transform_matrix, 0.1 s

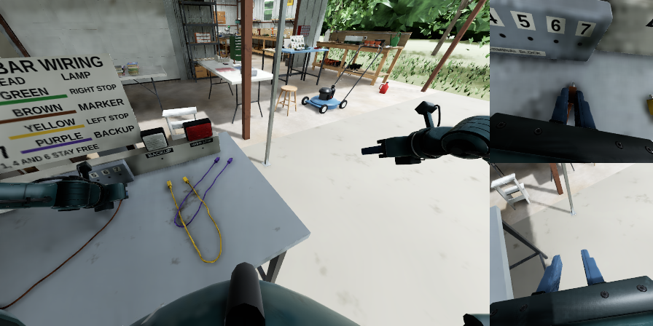R 527 -391 177, 74 10 -67, 14 -99 0, 34. L 485 431 16, 62 17 -77, 28 -96 1, 12. Base. Head 0 40. Camera 114 0 473, 77 0 -64, 0 -100 0
right matrix: 0.660 0.140 0.738 0.527 0.097 -0.990 0.102 -0.391 0.745 0.005 -0.667 0.177; gripper: 0.034
left matrix: 0.734 0.281 0.618 0.485 0.220 -0.960 0.175 0.431 0.642 0.008 -0.767 0.016; gripper: 0.012
base: 0.000 0.000 0.000
head: -0.001 0.697

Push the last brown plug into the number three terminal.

right matrix: 0.660 0.140 0.738 0.527 0.097 -0.990 0.102 -0.391 0.745 0.004 -0.667 0.177
left matrix: 0.732 0.289 0.617 0.483 0.224 -0.957 0.182 0.435 0.643 0.005 -0.766 0.049; gripper: 0.000
